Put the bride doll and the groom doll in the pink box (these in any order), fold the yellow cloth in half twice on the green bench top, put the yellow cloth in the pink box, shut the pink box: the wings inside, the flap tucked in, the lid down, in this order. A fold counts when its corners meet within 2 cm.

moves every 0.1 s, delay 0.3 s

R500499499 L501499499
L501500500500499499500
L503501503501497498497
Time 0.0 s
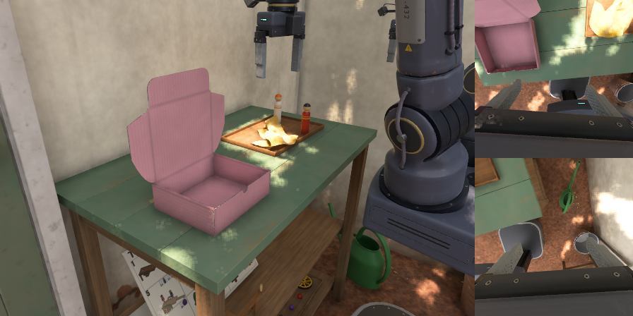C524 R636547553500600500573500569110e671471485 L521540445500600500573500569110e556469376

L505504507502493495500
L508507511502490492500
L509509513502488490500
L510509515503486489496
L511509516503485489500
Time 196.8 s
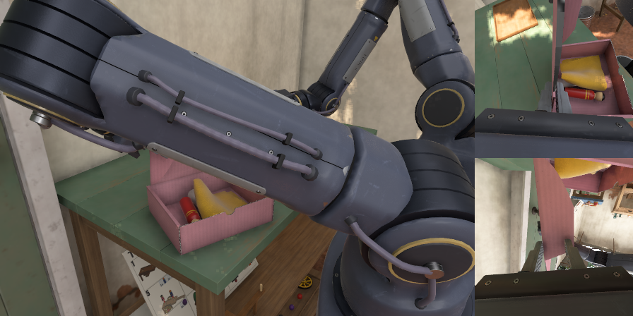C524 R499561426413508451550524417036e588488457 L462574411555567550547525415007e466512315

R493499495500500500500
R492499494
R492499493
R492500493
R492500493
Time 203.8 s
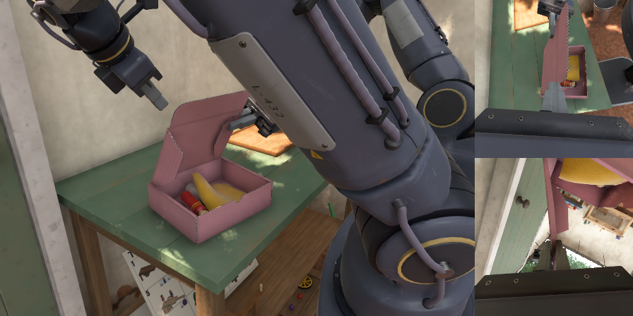C524 R492564427426508433561552440006e580495461 L465544395533577555565524427000e489485299

R504505505505494506500 L523499513498495502500
R504504505505494506500 L524499513498495503500
R503504504504495506500 L524499513498495503500
R503504504504496506500 L523499512498494502500
R502503504503497505500 L522501513498495502500
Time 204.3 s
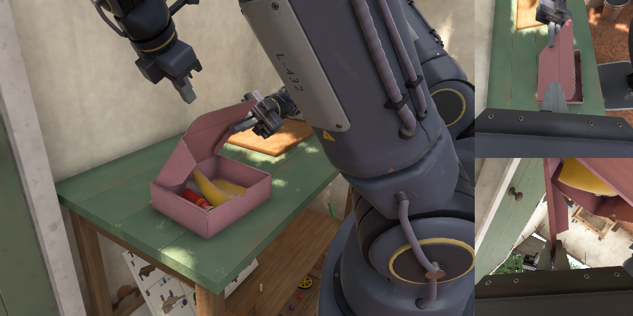C524 R494567430434508426560564452006e578498464 L477543402524580554570524433000e497479300

R502501503502497504500 L521503514498495502500
R502501502 L520506515498495503500
R501501501501499502500 L517508515498496502500
L516511516499496502500
L514512516499496502500
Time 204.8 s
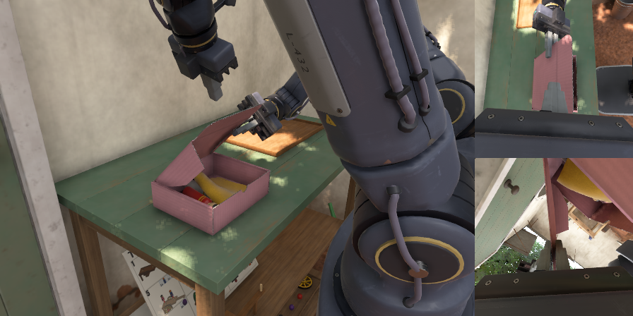C524 R495569432438507422558571460006e576502466 L488544409516583553575525439000e501476304

L511511513499497502500
L509509511499498501500
L507506507
L504503504500499500500
L502501501500499501500
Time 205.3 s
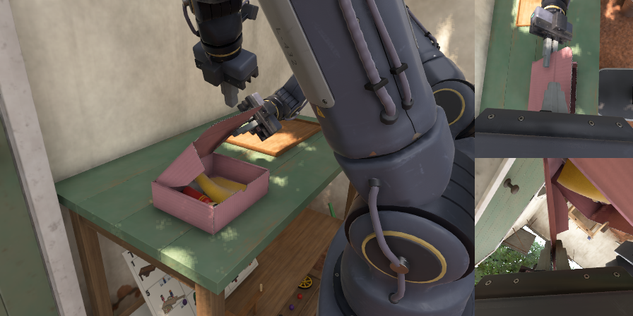C524 R495570433438507421558571461006e576502466 L496550417509585551578526443000e500476313

hold
hold
hold
L502501497
L503504496
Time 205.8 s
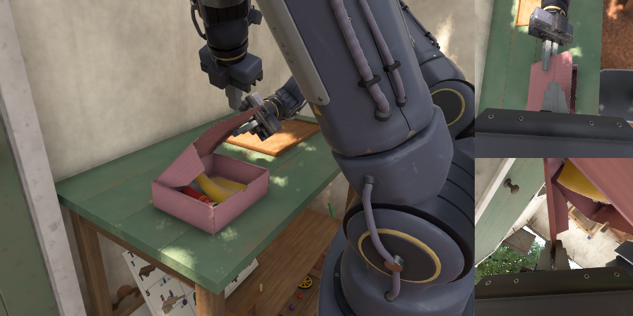C524 R495570433438507421558571461006e576502466 L496551419508585551579526444000e500476315

L505506495
R501500499501500502500 L507507494
R502501498 L509508493501500501500
R503501498501500503500 L509510493
R503501498502500503500 L509512493501500502500
R502502498502500503500 L509514493501500502500
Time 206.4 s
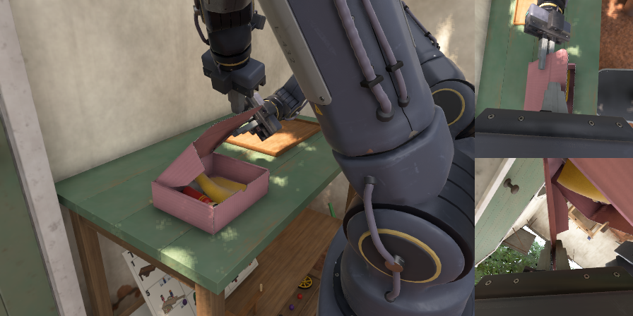C524 R495570433438507421558572461006e576502466 L498554417508585551579526444000e500475314

R503502498502500503500 L508516493502500502500
R503503498501500504500 L507518494502500502500
R503502497502500504500 L507519494501500503500
R503503497502500504500 L507519494501500503500
R503503497502501504500e498502501 L508522493502500503500
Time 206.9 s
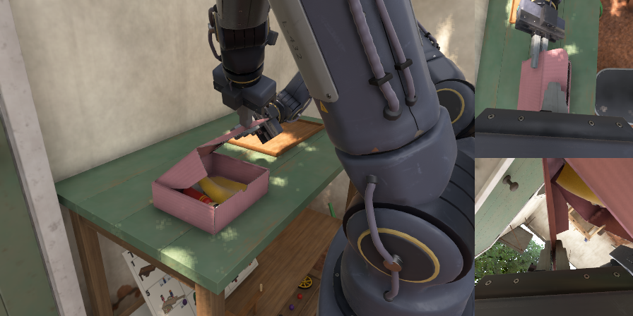C524 R497571432438507421554576464006e577503467 L502560414505584554578530445000e502474313

R503504497502501505500 L510525491502500504500
R503504497502500505500 L509524493502500504500
R504504498502500505500 L506521496502500504500
R504504498503500505500 L503519498502500504500
R504503497502500505500 L500517500502500504500
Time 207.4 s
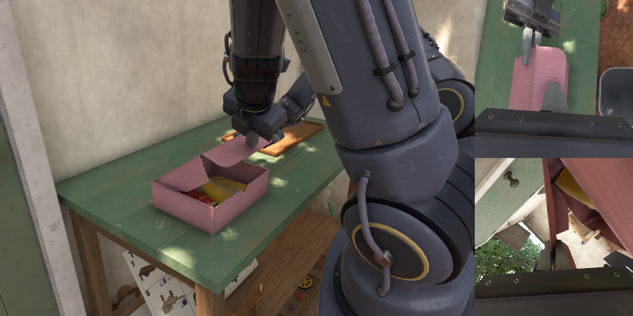C524 R498574431438506422548582469006e576504468 L506571412500582557576537447000e504473317

R504504497502500505500 L498515501502500503500
R503503497502500504500 L497511502502500503500
R503504497502500504500 L496509502502500503500
R503504497502500504500 L496508502502500503500
R503504497502499503500 L496507502502500503500
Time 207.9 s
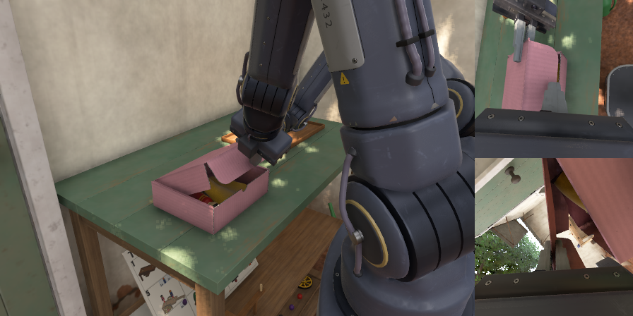C524 R499577430437505423540588473006e577506469 L507580411495579561573544448000e515469330

R502503497502499503500 L496504502501500503500e514501517
hold
R502501498 L499500501
hold
hold
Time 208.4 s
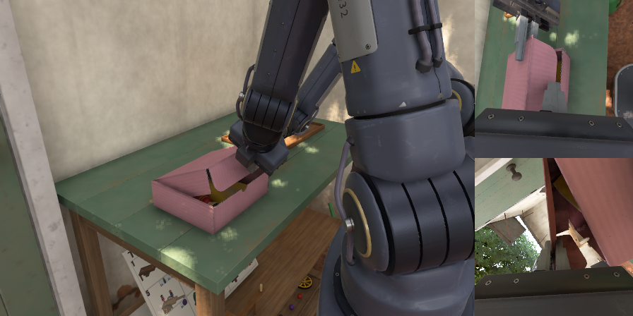C524 R500579429436505423535591477006e577508470 L505584412492577563571549450000e523469340

hold
R502501497501499501500 L499500500
R502502497501499502500 L498502500
R502503497502499503500 L498504501
R502504498502499503500 L499504501
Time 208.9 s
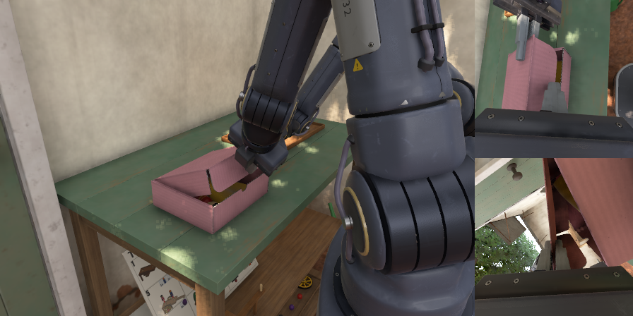C524 R500579429436505423534591477006e577508471 L505584413491577563571549449000e524470341

R503504498502499503500 L500504500
R503504498502500503500 L500504500
R502504497502500503500 L500504499
R502503497502499502500 L501504499
hold
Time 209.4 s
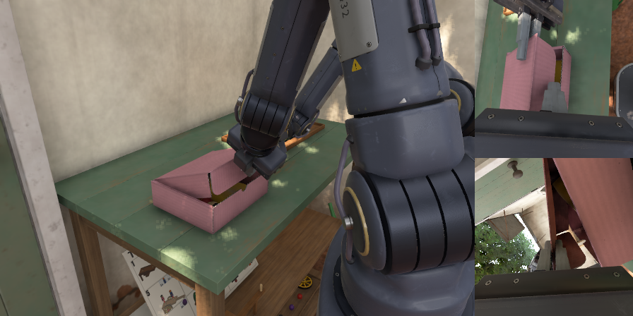C524 R501580429436504423530593480006e577510472 L504586413491577563571549449000e524471345

hold
R501500498500500501500
hold
hold
hold
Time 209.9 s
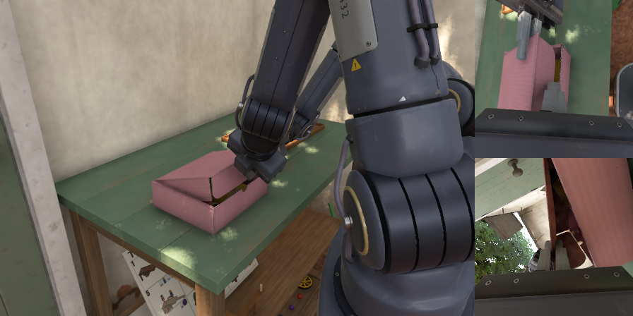C524 R501582428436504423528594482006e577511472 L504588413491577563571549450000e525471347

R501501498501499502500 L500501499501500500500
R502503498502499503500 L500503499
R502504498502499504500 L501503499
R502504497502500504500 L501501498
R502504497503500503500 L502498498
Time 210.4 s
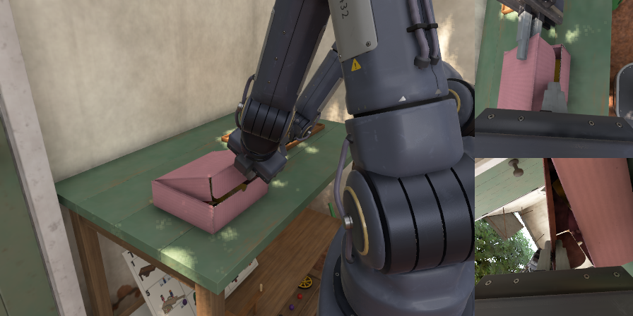C524 R501582428436504423527595483006e578511472 L504588413491577563571550450000e525472348

R502504498503499503500 L502497498
R501503498502499502500 L502497498
R501503498502500502500 L501497498
hold
R501500498501499501500
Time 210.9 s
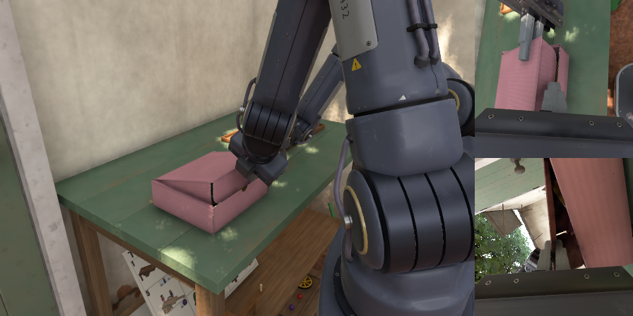C524 R502584428436503423521597486006e578514474 L505589412491577563571549450000e525472349

hold
hold
L503494496500500501500
L505488494500500502500
L503485495498500504500
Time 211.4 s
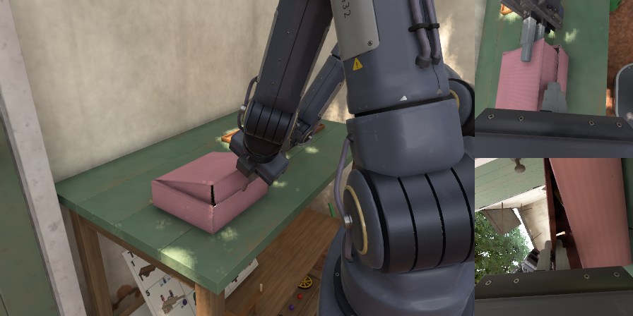C524 R502585428436503423519597488006e578514474 L505589412491577563571550450000e526471348

L500486498496499505500
L496483501495499505500
L493481503494498504500
L484485508491497504500
L476492513488495502500
